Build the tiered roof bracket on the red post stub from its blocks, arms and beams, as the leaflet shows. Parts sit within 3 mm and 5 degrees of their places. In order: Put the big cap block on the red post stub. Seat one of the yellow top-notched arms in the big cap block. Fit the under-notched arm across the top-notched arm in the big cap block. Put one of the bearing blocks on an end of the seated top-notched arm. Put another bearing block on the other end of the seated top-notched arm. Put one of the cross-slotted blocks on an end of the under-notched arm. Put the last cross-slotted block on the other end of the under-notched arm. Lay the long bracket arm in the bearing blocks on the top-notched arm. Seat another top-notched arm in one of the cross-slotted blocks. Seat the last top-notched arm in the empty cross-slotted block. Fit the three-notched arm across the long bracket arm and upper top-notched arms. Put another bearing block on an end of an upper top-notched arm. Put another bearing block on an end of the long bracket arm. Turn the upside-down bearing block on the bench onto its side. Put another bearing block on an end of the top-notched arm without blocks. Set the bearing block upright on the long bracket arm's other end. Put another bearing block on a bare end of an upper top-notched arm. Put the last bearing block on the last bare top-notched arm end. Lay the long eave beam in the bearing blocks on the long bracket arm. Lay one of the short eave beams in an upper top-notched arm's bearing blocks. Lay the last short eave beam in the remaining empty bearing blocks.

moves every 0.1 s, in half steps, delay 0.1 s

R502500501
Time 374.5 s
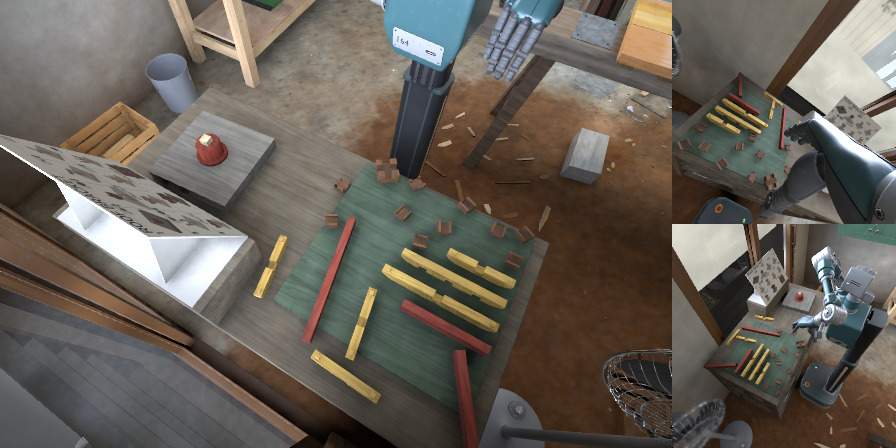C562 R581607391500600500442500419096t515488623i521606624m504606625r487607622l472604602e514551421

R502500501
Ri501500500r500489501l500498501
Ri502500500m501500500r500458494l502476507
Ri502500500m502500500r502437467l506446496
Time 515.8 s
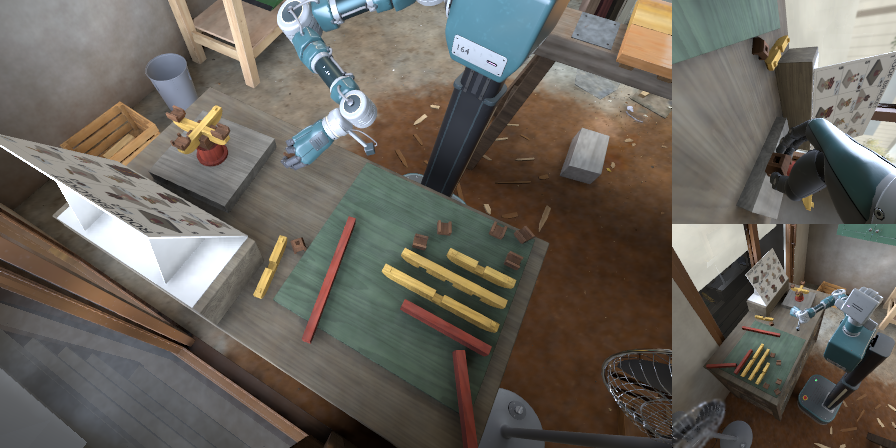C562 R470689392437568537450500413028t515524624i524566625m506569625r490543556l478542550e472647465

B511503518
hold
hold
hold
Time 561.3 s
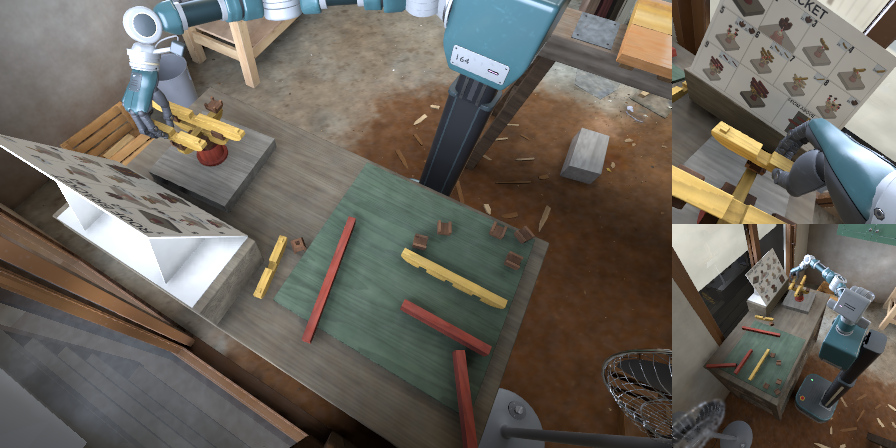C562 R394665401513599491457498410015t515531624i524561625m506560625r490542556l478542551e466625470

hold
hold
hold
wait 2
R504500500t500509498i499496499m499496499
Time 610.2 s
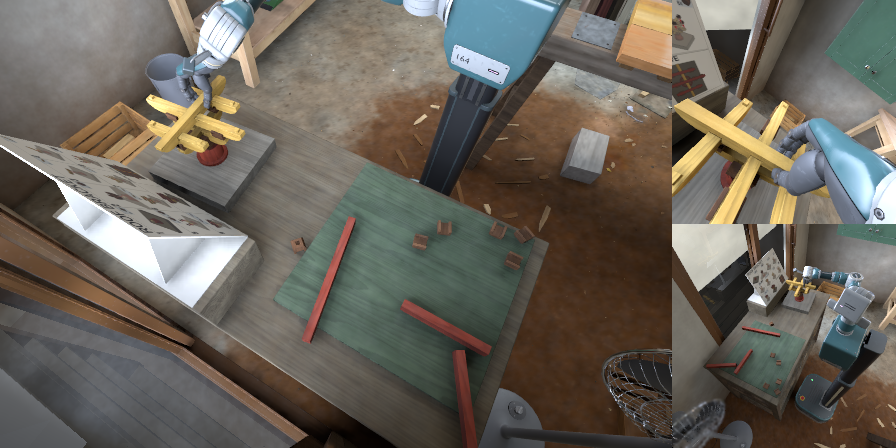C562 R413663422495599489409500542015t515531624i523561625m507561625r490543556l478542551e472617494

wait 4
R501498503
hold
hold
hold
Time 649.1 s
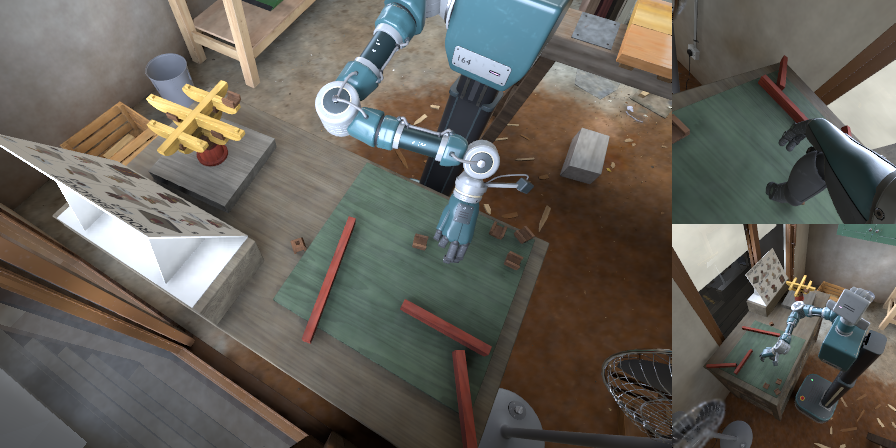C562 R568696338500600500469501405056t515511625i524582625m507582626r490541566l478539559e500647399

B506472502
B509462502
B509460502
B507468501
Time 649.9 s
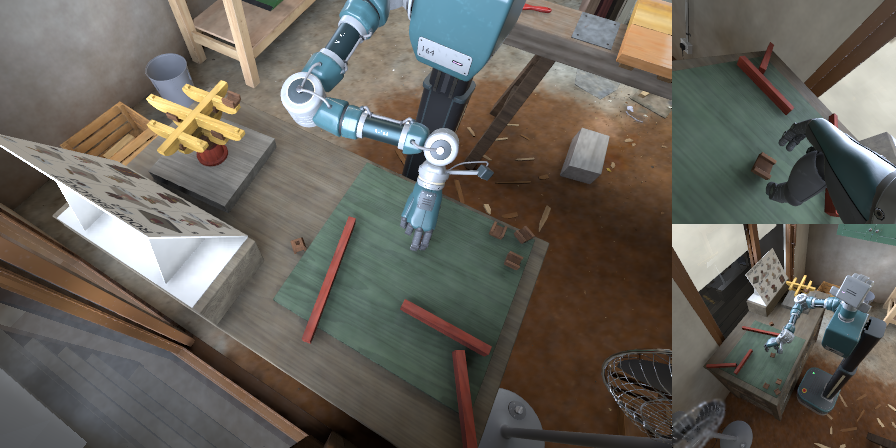C562 R551696345501600500470501405056t515511625i524582625m507582626r490541566l478539559e484647405

hold
hold
hold
hold
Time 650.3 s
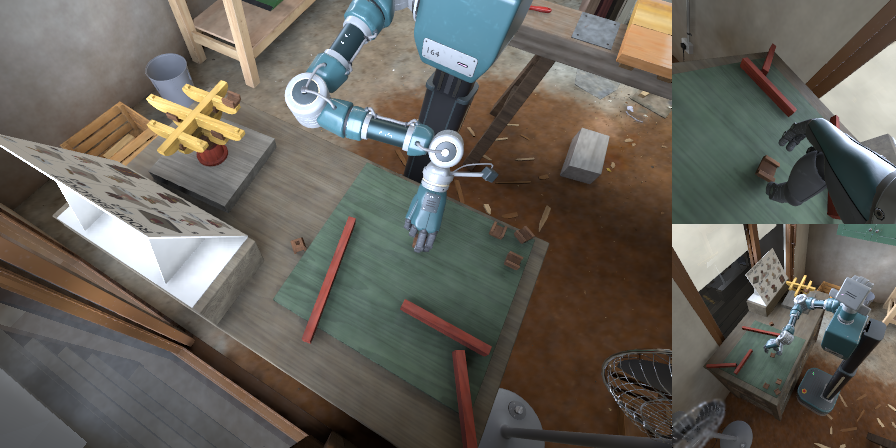C562 R551696345501600500470501405056t515511625i524582625m507582626r490541566l478539559e483647405

hold
hold
hold
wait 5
R503522503
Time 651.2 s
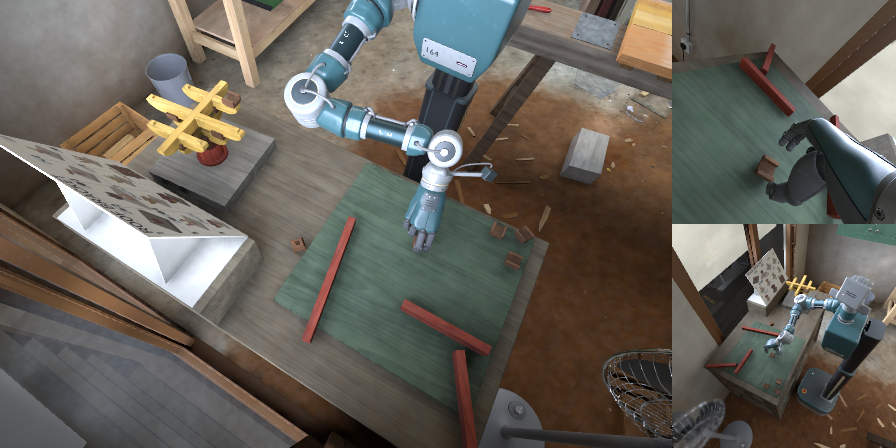C562 R551696345500600500470501405056t515511625i524582625m507582626r490541566l478539559e483647405

R503542503501500503500
R501550503
R504542501
R502526501
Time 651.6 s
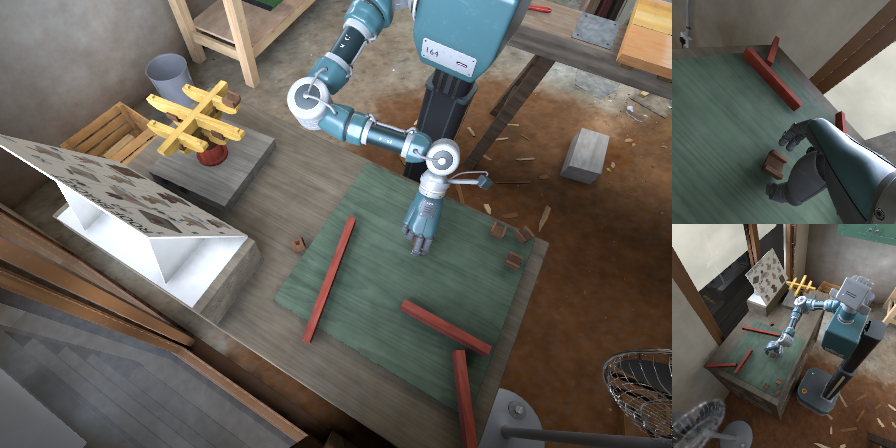C562 R551705345499600501470501405056t515511625i524582625m507582626r490541566l478539559e485651407

hold
hold
hold
Rt500505500i499494500m500494500
Rt500511500i499489500m500488500
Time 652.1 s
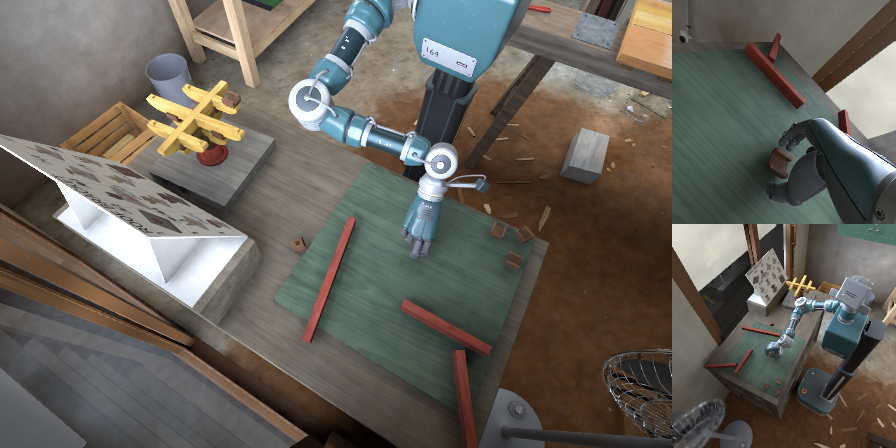C562 R551706346499600501470501405054t515512625i524581625m507581626r490541566l478539559e485652407

Rt500512500i500488500m500488500
Rt500511500i500488500m500488500
Rt500509500i500495500m500494500
Rt500500499i500499499m500499499
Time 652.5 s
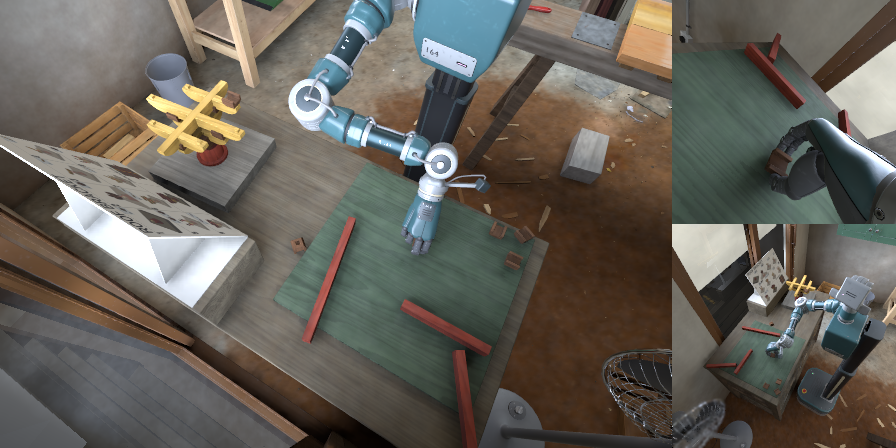C562 R551706345499600501470501405031t515522625i524568626m507568626r490541566l478539559e485652407

Rt500505498i500498499m500498498
Rt501510497i499495499m499495498r500500497l501500498
Rt501513497i499494499m499494498
Rr500500497l501501497
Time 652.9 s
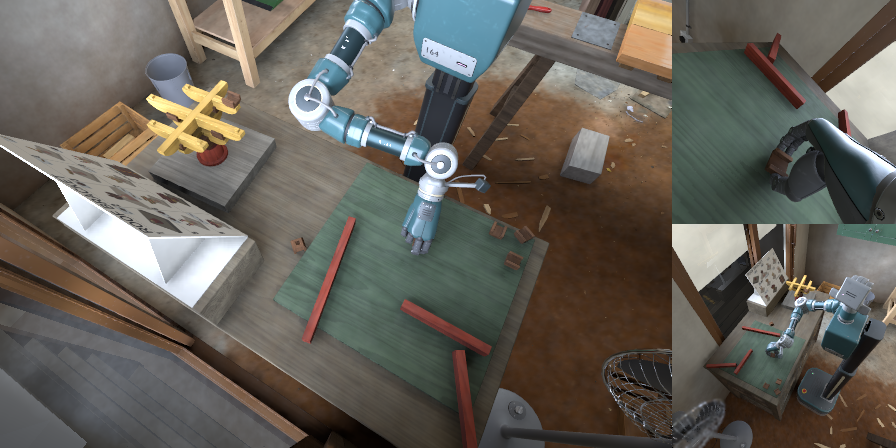C562 R551706345499600501470501405030t515523624i524568625m506568625r490541563l479539558e485652407

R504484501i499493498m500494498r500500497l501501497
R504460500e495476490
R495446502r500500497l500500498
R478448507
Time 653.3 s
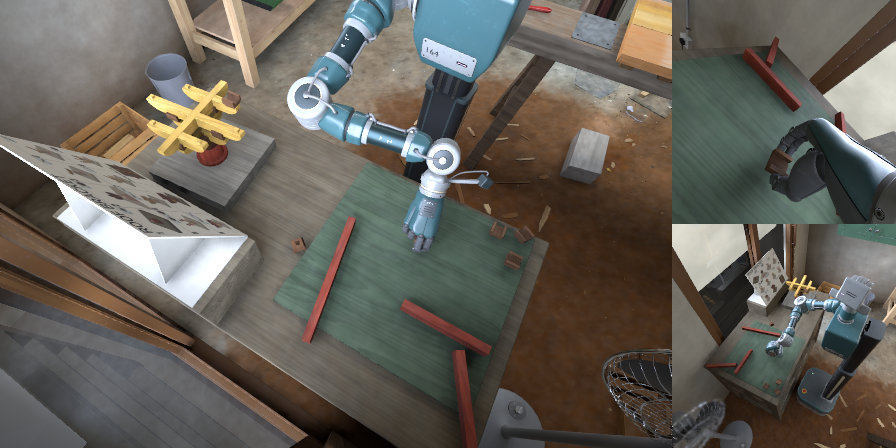C562 R551699345499600501470500405029t516523624i523568625m506568625r490541560l479540555e484648406

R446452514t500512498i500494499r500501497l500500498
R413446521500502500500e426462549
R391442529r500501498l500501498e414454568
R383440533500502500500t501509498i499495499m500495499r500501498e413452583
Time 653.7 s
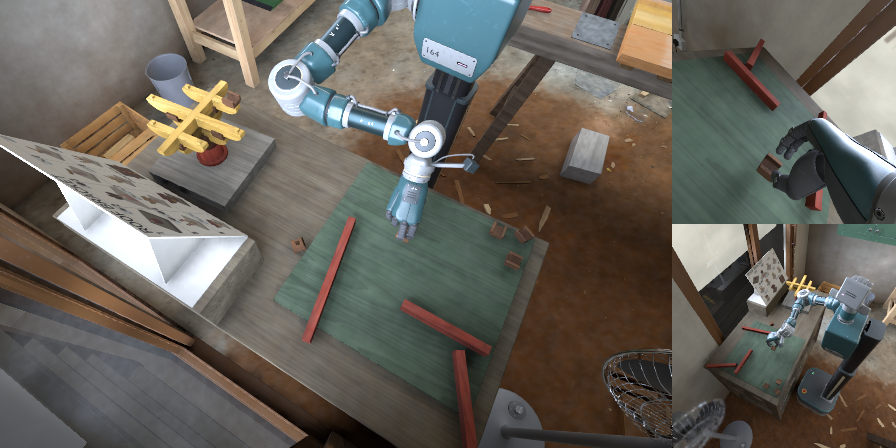C562 R534688350499600501469500405015t515533623i523563624m506563623r490541558l479540553e470641416

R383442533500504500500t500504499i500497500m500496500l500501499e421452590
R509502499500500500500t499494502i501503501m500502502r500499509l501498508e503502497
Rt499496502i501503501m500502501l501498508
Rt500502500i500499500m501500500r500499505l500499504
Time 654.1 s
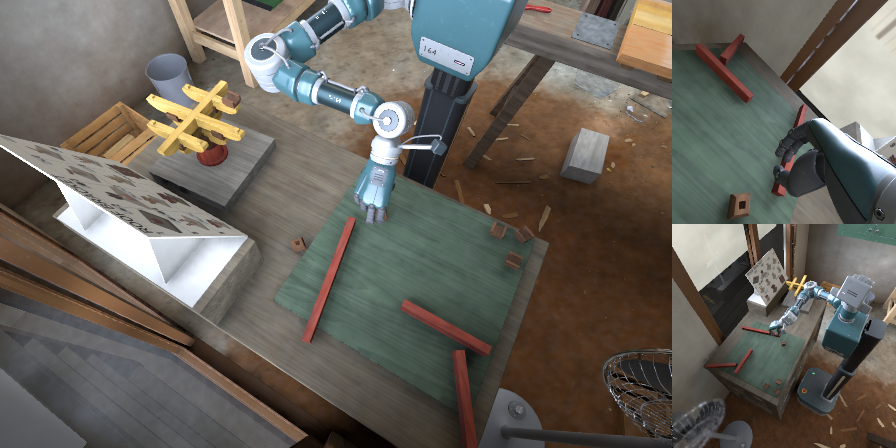C562 R528685351500600501469501405016t515532623i524563625m506562625r490540564l479539558e466638420

Rt501510498i499495499m500496499r500500497l500501498
Rm500496499r500500497l501500497
Rt500493502i500504501m500504501r500500503l500500502
R504488500t499484502i501511501m500511501l500500502
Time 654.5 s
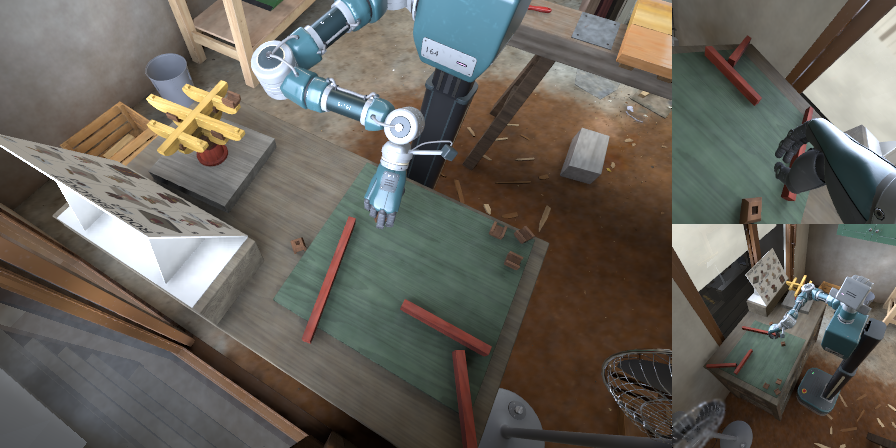C562 R528685351500600500468500405006t516538622i523560624m506560624r490540563l479539557e465638420

R504474500500498500500t499479502i501516501m500516501r500500502l500500502
R502472507497492490500t500482500i500516500m500516500r500500501l500500501
R499486519493484478500t500488500
R497502531493476467500m500505500
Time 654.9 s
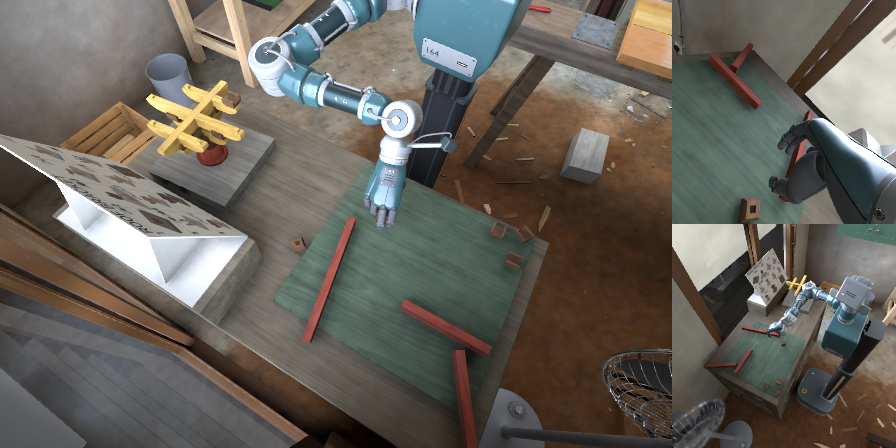C562 R528681353507600498474500403048t515516624i524579625m506579625r490540566l479539559e462638425

R497512537493468457500
R499520538495466451500
R499530536498464450500
R501538532498468454500
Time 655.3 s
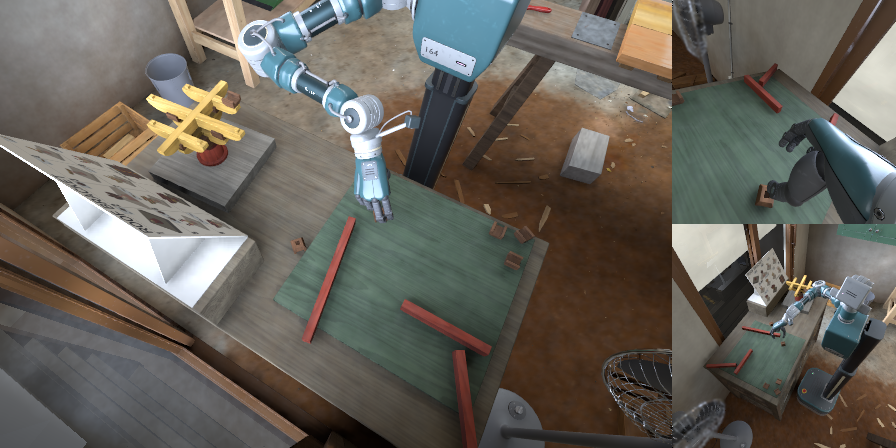C562 R528685361540592501499502400052t515513624i523580625m506580625r490540566l479539559e454641447

R498544527500474461500
R498550516501484475500e496506528
R499554508500494487500
R503540503
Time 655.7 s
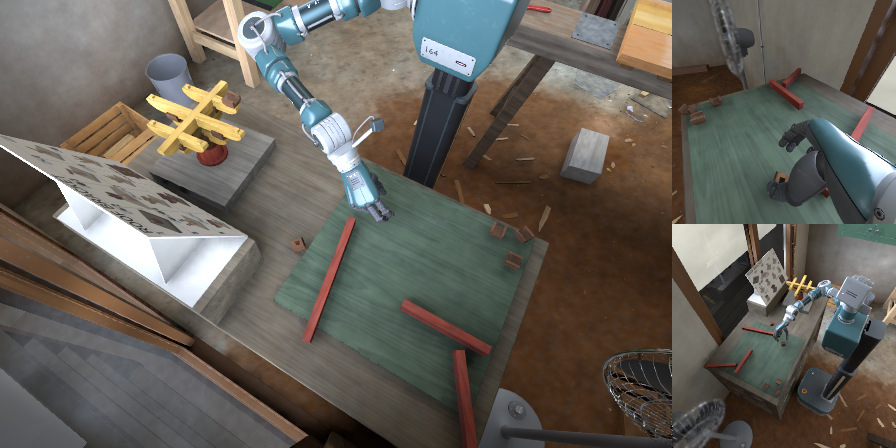C562 R528695365556582507512500401052t515513624i523580625m506580625r490540566l479539559e453644454

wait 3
R502500501
hold
hold
R496520505
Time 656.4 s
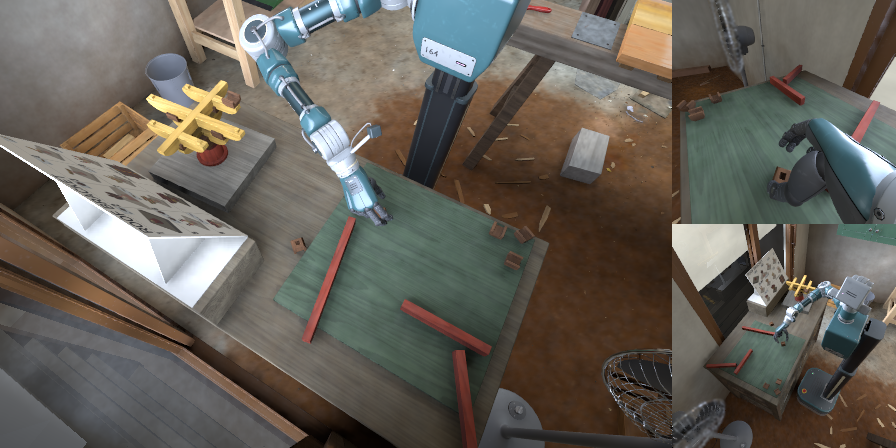C562 R528697365557582507512500401052t515513624i523580625m506580625r490540566l479539559e454645454

R490542509500498500500
R492550510
R498542506
R503526503
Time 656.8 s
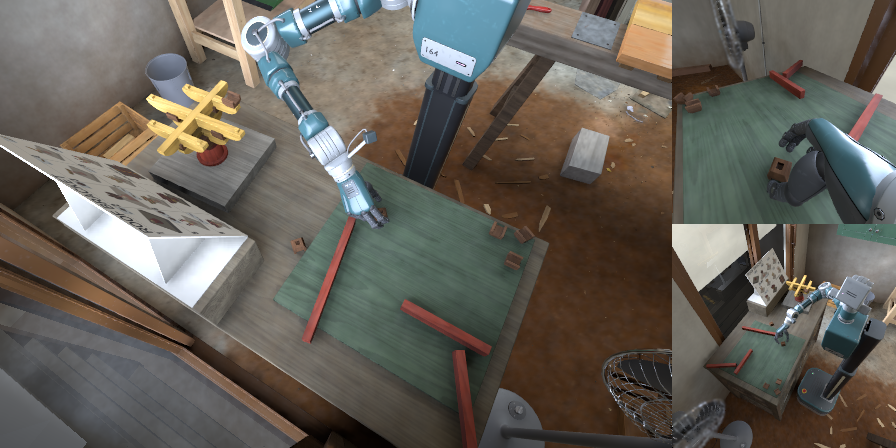C562 R526705367557582508513501401052t515513624i523580625m506580625r490540566l479539559e455648456

hold
hold
hold
Rt500506500i500495500m500495500
Rt500512500i500489500m500489500
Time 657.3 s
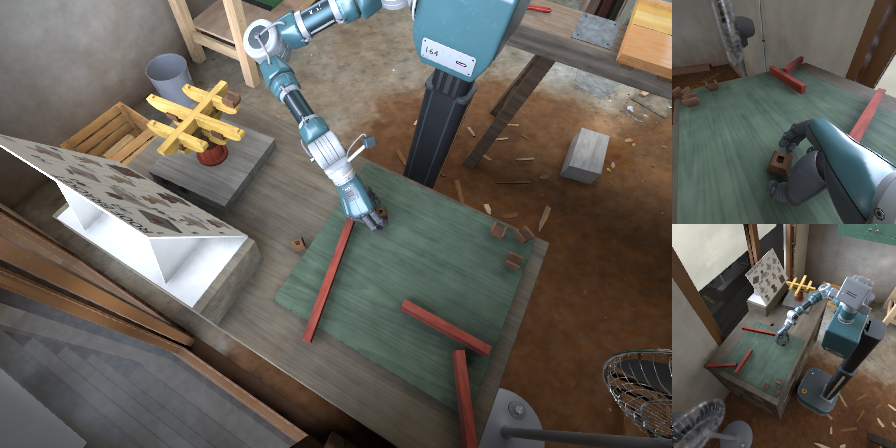C562 R526707367557582508513500401050t515514624i523579625m506579625r490540566l479539559e455649456

Rt500512500i500488500m500489500
Rt500511500i500489500m500489500
Rt500502500i500499500m500499500
Rt500505499i500500499m500498499r500500497l500500498
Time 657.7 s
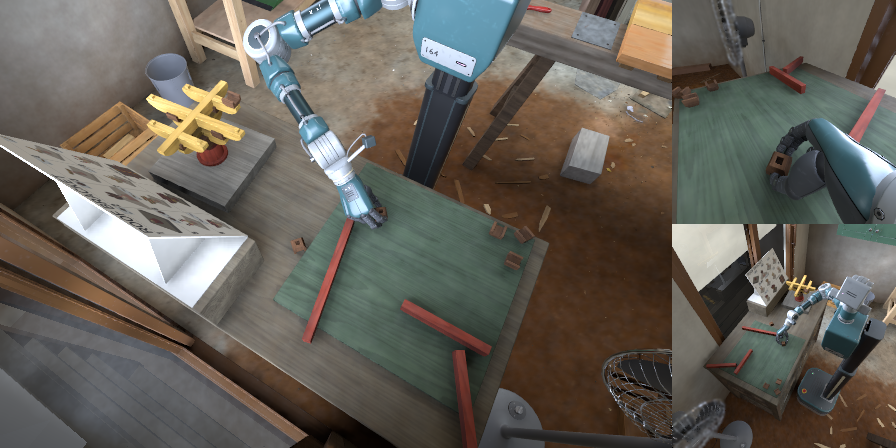C562 R526707367557582508513500401031t515523625i524568625m507569626r490540566l479539559e455649456

R502488501t501507498i500500499l501500497
R502466501t500509498i500496499m500495498r500500497
R503456499500498506500m500494499r500500497l501501497
R505466498498494516500t500507499i499495500r500500497
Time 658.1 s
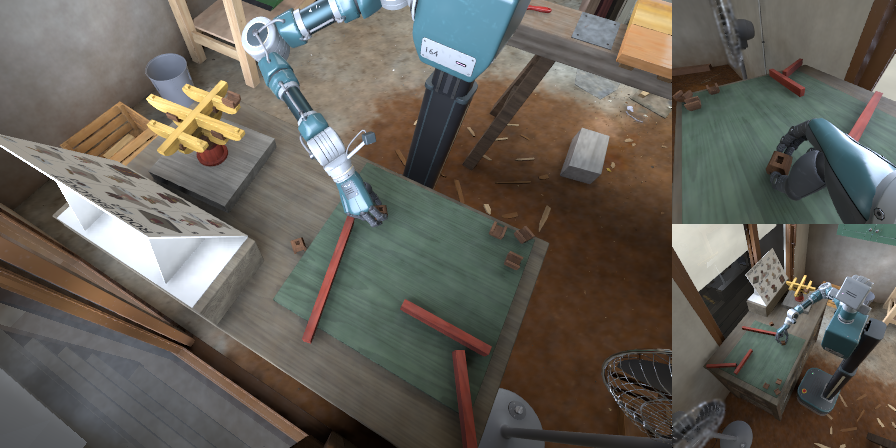C562 R526702367555583508514501401028t515525624i524568625m507570625r490540562l479539556e454646456

R507478494495492526500i499497500r500500497l500500498
R507486492494490534500m499494498r500500497l500500498
R509488493492488538500
R509490493491486540500r499501497l500501498
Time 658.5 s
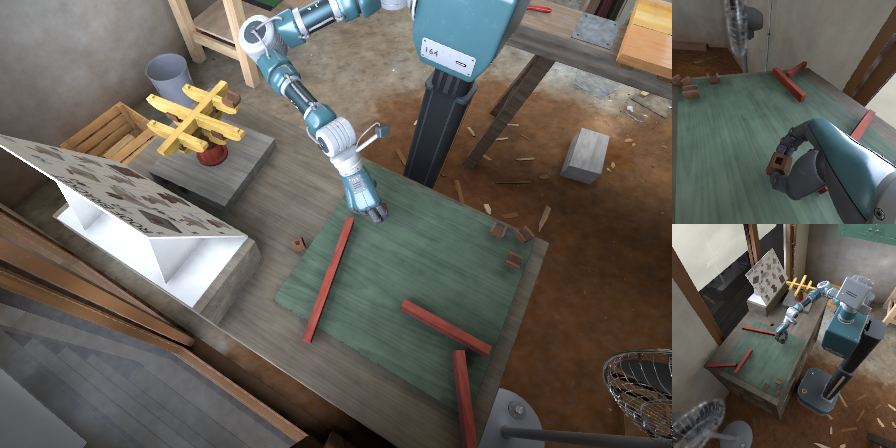C562 R526698365534594507521500402028t515525624i523567625m506569625r491540559l479540553e454643450

R508490495491486541500t500509498i500496499m500494498
R507492494489486541500e506486462
R507494494488486538500r500501499l500501499e508486462
R508496495488488538500
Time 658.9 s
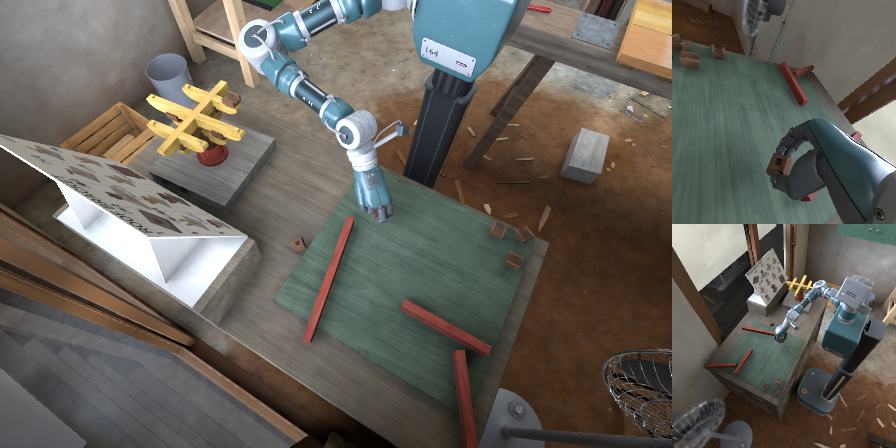C562 R526697364505600502531500405026t515525624i524566625m506568625r490541557l478541552e455641442

R508496495487488540500
R508498497485486539500r500502499
R508500497484486537500
R508502497484488537500
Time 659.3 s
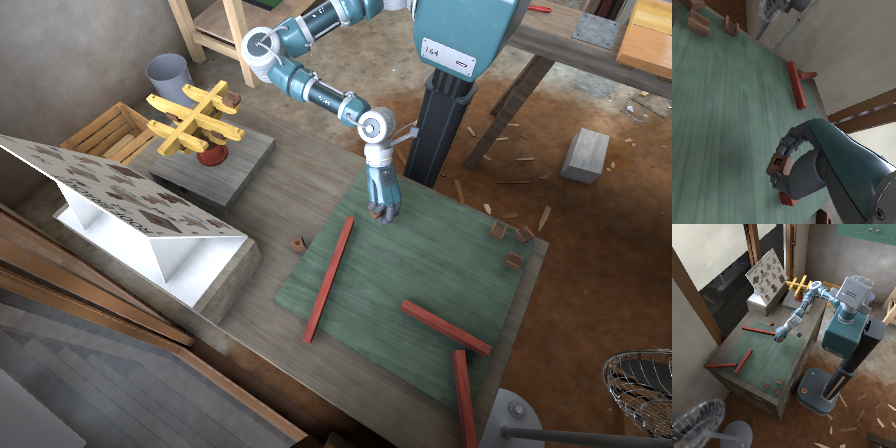C562 R526697362478597490540500408026t515526624i524566625m506569625r490543556l478542551e458641435

R508504497484488537500
R506504496482486536500
R505506498482486536500e516506476
R505508498480488535500
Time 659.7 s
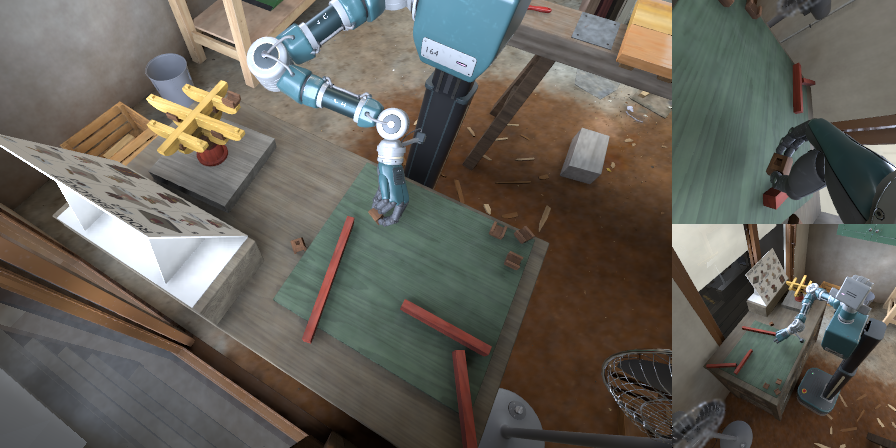C562 R526697360452583473549500413026t515526624i524566625m506569625r490543556l478542551e462643429

R506506496478488535500
R505508498478486535500
R505510498479488533500e515512482
R503510497480488531500
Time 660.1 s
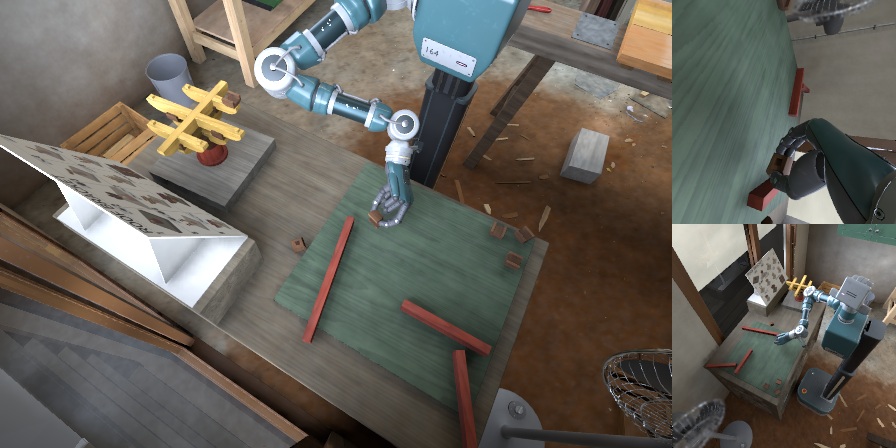C562 R526699359437564456557500418026t515526624i524566625m506569625r490543556l478542551e465646425

R503510497484490524500
R503514499491494514500
R502512501495498507500
R502510501
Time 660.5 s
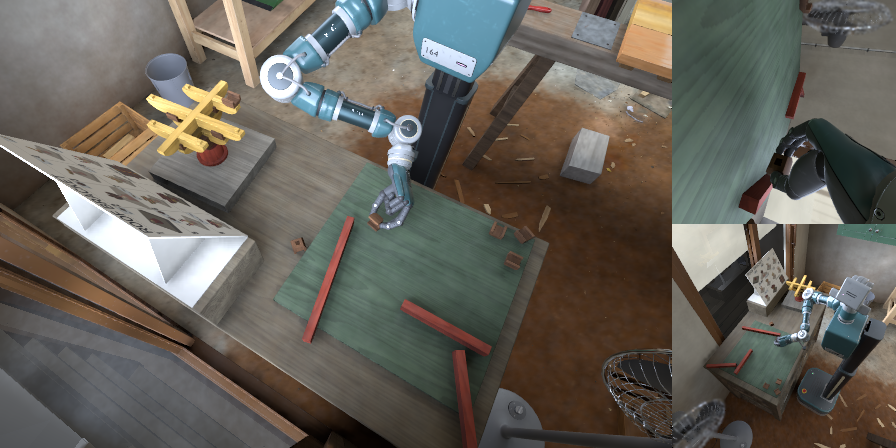C562 R525701358433555449560500420026t515526624i524566625m506569625r490543556l478542551e467649424

hold
hold
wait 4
R504502501
R504508501
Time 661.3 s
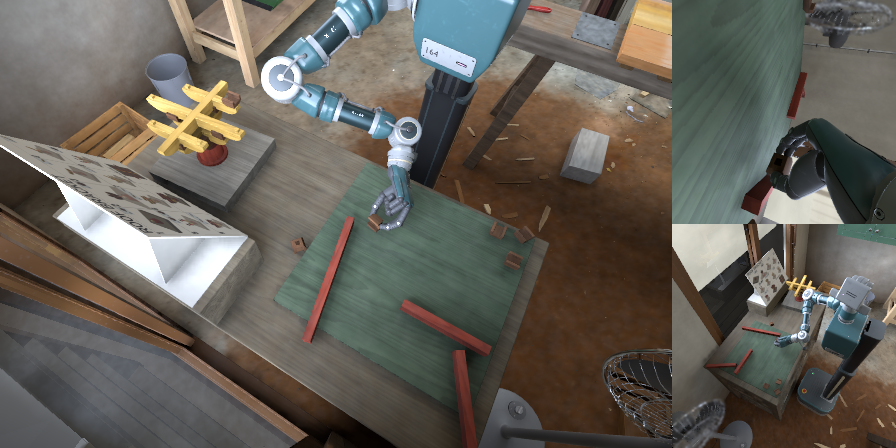C562 R526701358433555450560500420026t515526624i524566625m506569625r490543556l478542551e467649424

R502512501
R502512501
R502512501497500501500
R502510501
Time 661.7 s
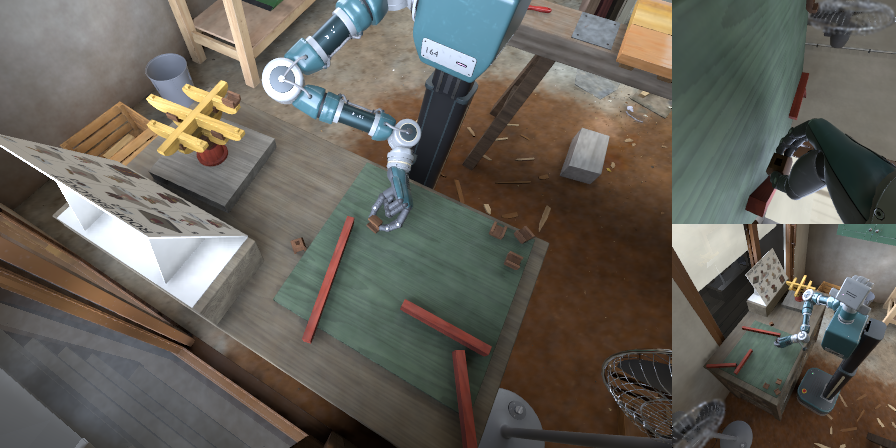C562 R525704358433555450560500420026t515526624i524566625m506569625r490543556l478542551e468651425

R502510501
R502512501
R502512501e503500499
R502512501
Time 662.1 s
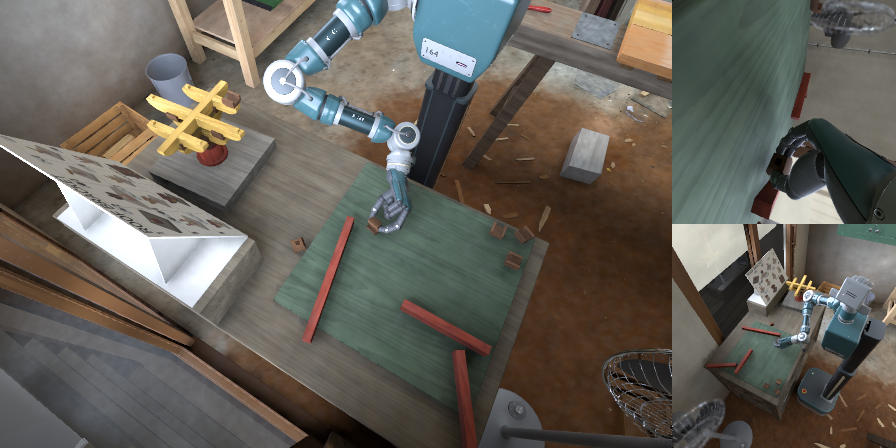C562 R525706358433554449560500420026t515526624i524566625m506569625r490543556l478542551e468652425

R502510501
hold
R502498501t501510498m500492498
hold
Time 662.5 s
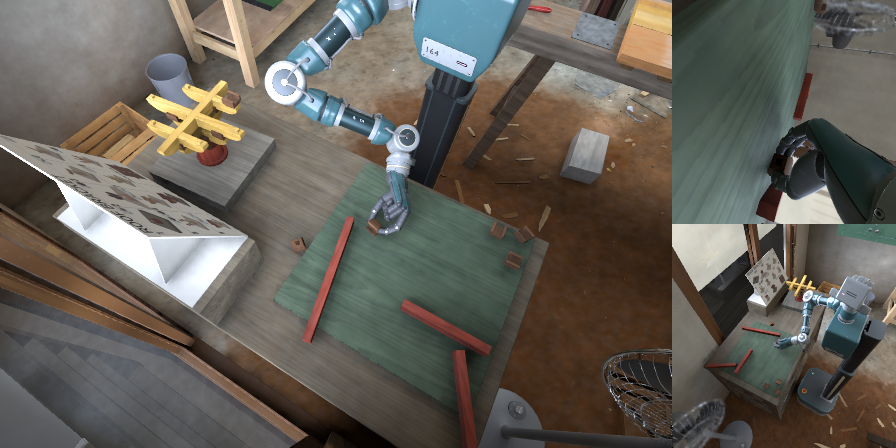C562 R525707359433554449560499420026t514526624i524565625m506569625r490543556l478542551e468652425

hold
Rm500492497
hold
hold
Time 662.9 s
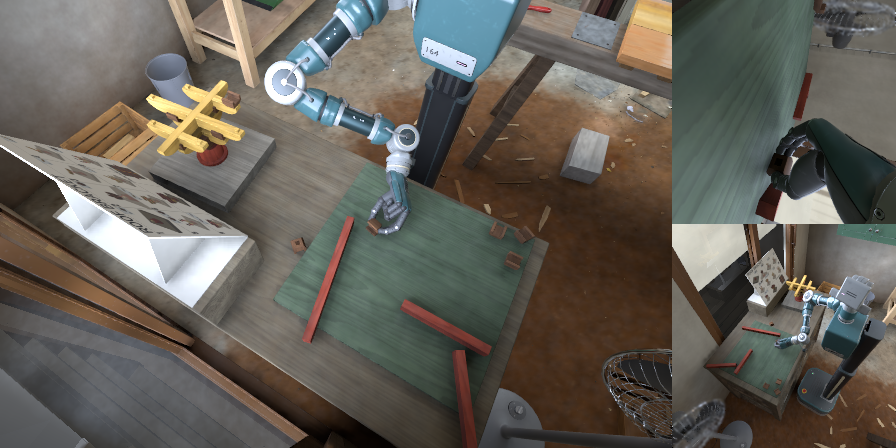C562 R525707358433554449560500420026t514526624i524565625m506569625r490543556l478542551e468652425

Rt501507499i500499500m500495499
R502498501t500502500m500499500
Rt500499500i500501500m500501500
R504500500t500499500i500502500m500501500
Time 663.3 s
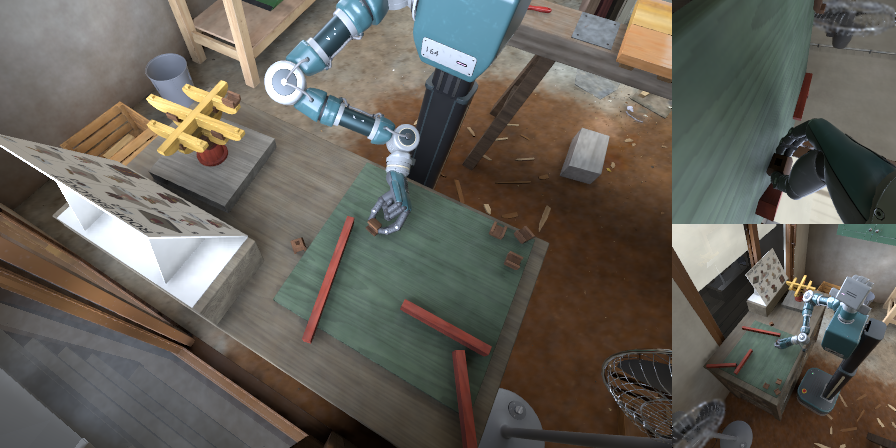C562 R525707359433554449560500420027t514525625i524565625m507569626r490543556l478542551e468652425

R504500500t500498500i500503500m500502500
R502494501t500498500i500503500m500503500
R500468500t500494499i500507500m500506499r500499502l500499501
R501444498503500499500t500490500i500511501m500509500r500500504l500499504
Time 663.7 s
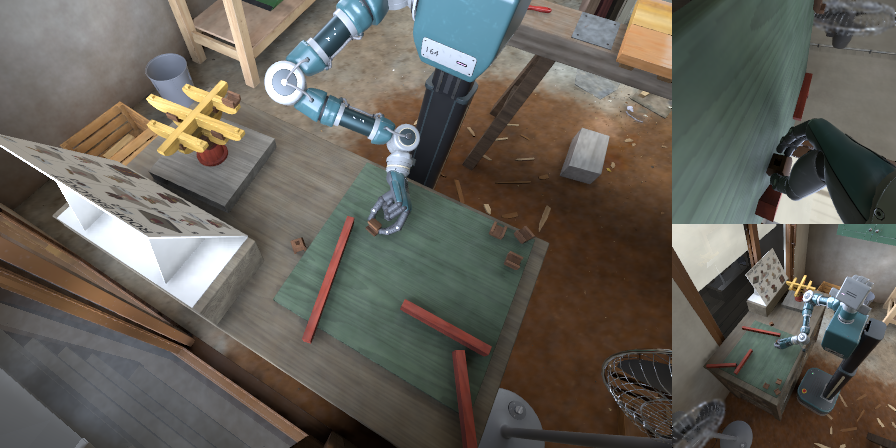C562 R525706359433554449560500420033t514523625i524569625m507572626r490543556l478542551e468651425

R501444498508500490500m500507500r500499504l500499503
R499456497516500480500i500506500r500497504l501499505e474454505
R497464497525500467500t501498500r500498504l501499504e466446517
R495470496534500455500r500499505l501499504e462440528
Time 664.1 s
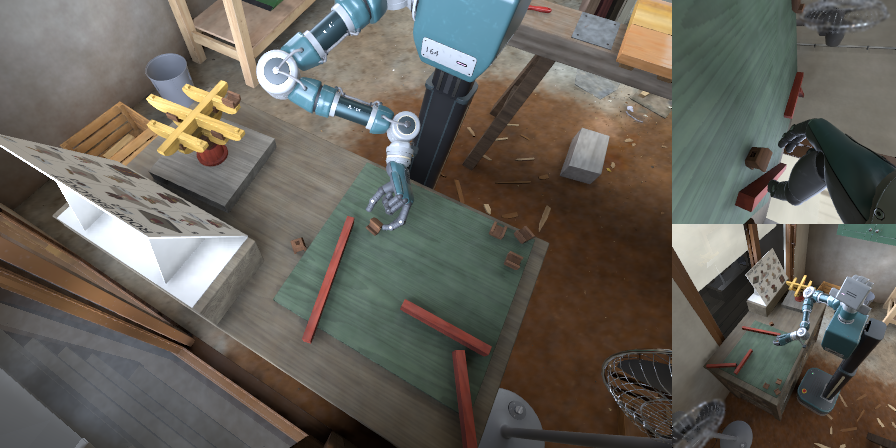C562 R525696358439565454560500420051t514514625i524579626m507580626r490541561l479540556e462642427

R493476495538500450500l500500502e465440532
R494478493538500450500e470442529
R492482493539500448500r500500501l500500501e475442527
R492486493539500448500e481450523
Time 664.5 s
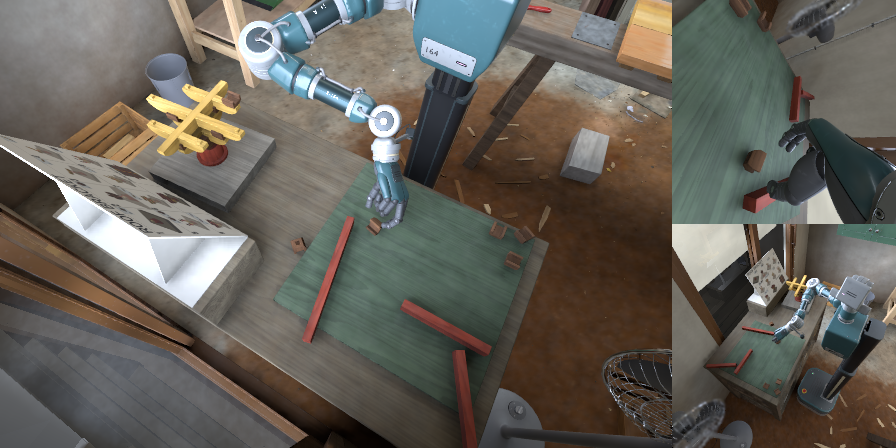C562 R524692358468592476561500421052t515513624i524580625m507580626r490540565l479539559e456629433

R492488493539502448500
R492490493538502450500e493488512
R490494492538502450500e497520514
R491498495539500448500e503542510
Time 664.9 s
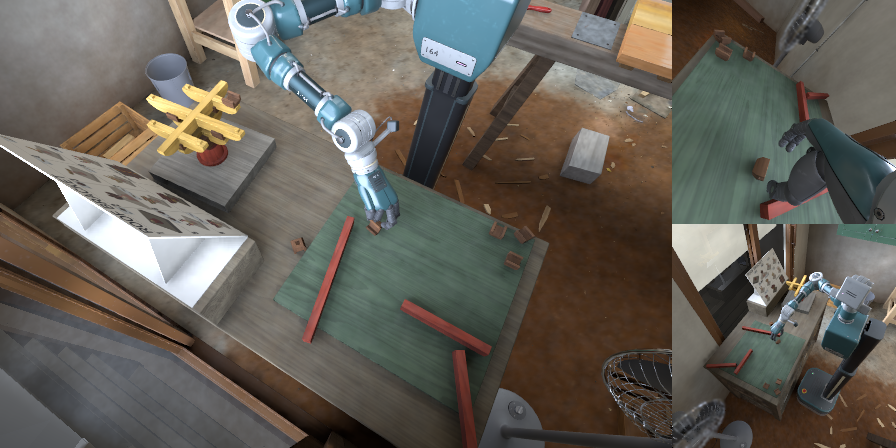C562 R523690357508599507560501420052t515513624i524580625m507580626r490540566l479539560e454626436

R493500495539500448500
R496504494539500448500
R497510497534500455500
R497514497526500465500
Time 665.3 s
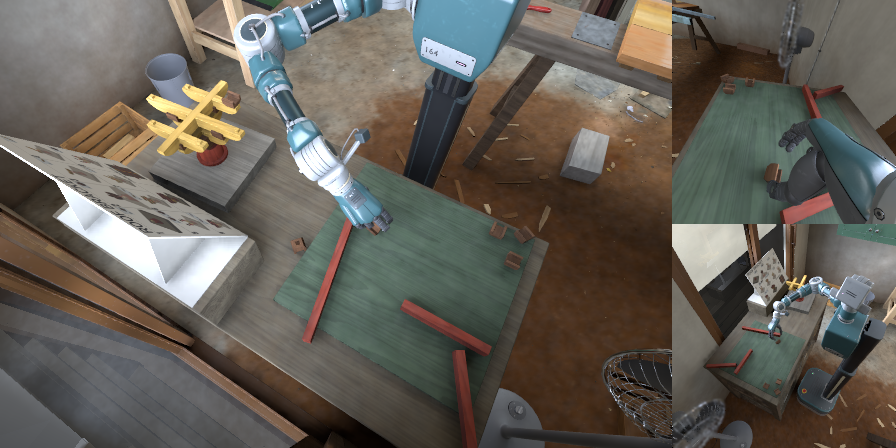C562 R522690356543584533560500420052t515513624i524580625m507580626r490540566l479539560e457637434

R500528500514500480500
R504540501
R504530501503500499500
hold
